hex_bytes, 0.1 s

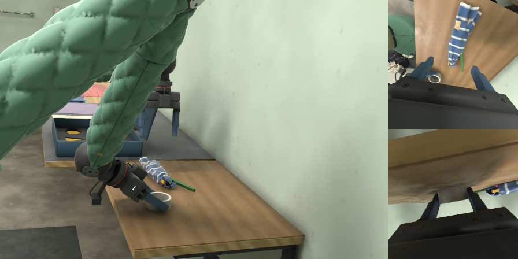R -45 459 1052, 75 57 34, -42 0 91, 63. L -70 334 1258, 6 99 -13, 91 0 42, 90. Camera 476, 3 24 97, 99 -11 0

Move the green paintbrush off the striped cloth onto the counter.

7F78027FF8008008004158018008008008008002E1
